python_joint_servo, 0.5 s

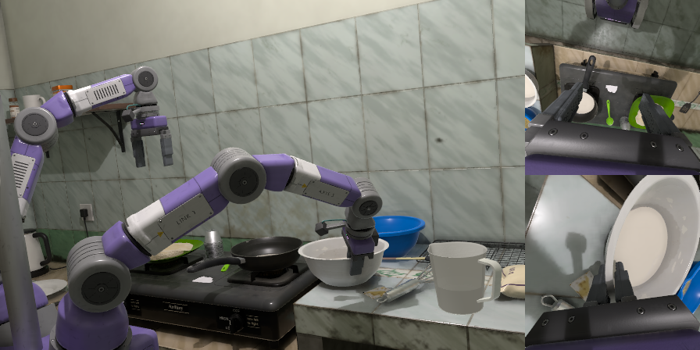R joints 35 43 -4 60 21 61 1, 552 -468 65, 39 33 -86, 65 55 52, 14. L joints -31 27 3 60 -18 104 31, 428 41 365, 0 0 -100, 0 100 0, 94. Torso joints 205. Camera -571 -963 459, 83 54 -12, 53 -84 -11
right.servo_j([0.605, 0.746, -0.078, 1.049, 0.358, 1.057, 0.011])
right.gripper.move(0.014)
left.servo_j([-0.548, 0.476, 0.049, 1.040, -0.320, 1.816, 0.546])
left.gripper.move(0.094)
torso.move(0.205)

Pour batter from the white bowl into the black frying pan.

right.servo_j([0.596, 0.692, -0.073, 1.006, 0.362, 1.140, 0.044])
right.gripper.move(0.000)
left.servo_j([-0.549, 0.473, 0.049, 1.044, -0.320, 1.814, 0.546])
